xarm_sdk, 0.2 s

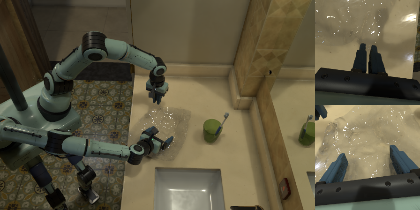R 363 405 802, -21 87 -45, 97 23 0, 93. L 225 508 847, 0 0 -100, -94 -33 0, 11. Camera 918 -159 1961, -46 45 -77, 69 73 1
right.set_servo_cartesian([362.9, 405.2, 802.2, 180.0, -63.3, 103.5])
right.set_gripper_position(838)
left.set_servo_cartesian([224.6, 508.2, 847.4, -179.9, 0.2, -70.8])
left.set_gripper_position(102)

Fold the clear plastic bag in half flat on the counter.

right.set_servo_cartesian([363.0, 403.8, 799.3, 180.0, -63.0, 103.5])
left.set_servo_cartesian([230.5, 516.9, 878.3, -180.1, -3.8, -70.3])
left.set_gripper_position(165)
